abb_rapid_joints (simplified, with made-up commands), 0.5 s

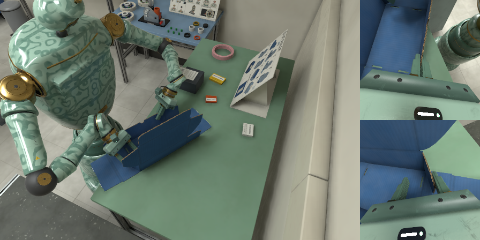R joints 68 37 -102 134 44 -120 -37, 427 -129 832, 74 -3 -67, -5 -100 -2, 60. L joints 44 48 -50 114 113 -86 -46, 393 114 837, -15 -64 -75, -89 41 -17, 3. Torso joints 275. Base. Camera 859 -461 1726, -32 54 -78, 87 50 -1
T_ROB_R: MoveAbsJ [67.9,37.5,-101.7,134.3,44.3,-120.3,-36.6], v10, fine, tool0;
T_ROB_R: g_MoveTo 59.6;
T_ROB_L: MoveAbsJ [43.8,47.5,-50.0,114.1,113.3,-85.5,-45.5], v10, fine, tool0;
T_ROB_L: g_MoveTo 2.7;
Set_torso [274.6];
Set_base [0.0,0.0,0.0];

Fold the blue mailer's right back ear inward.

T_ROB_R: MoveAbsJ [70.6,33.1,-100.4,132.9,52.3,-118.2,-41.2], v80, fine, tool0;
T_ROB_R: g_MoveTo 60.1;
T_ROB_L: MoveAbsJ [43.8,47.4,-50.0,113.9,113.3,-85.5,-45.7], v10, fine, tool0;
T_ROB_L: g_MoveTo 0.0;
Set_base [0.1,0.0,0.0];
